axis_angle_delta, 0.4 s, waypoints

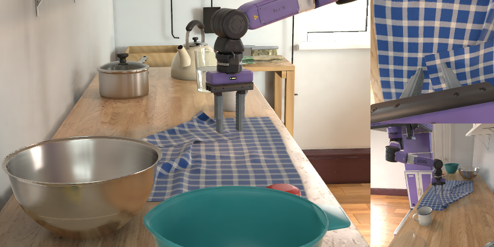R 576 466 27, 0 0 -100, -28 96 0, 42. Camera -946 603 424, 97 -2 -25, -2 -100 -2

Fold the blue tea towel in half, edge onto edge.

position: -0.4 -0.3 -1.2
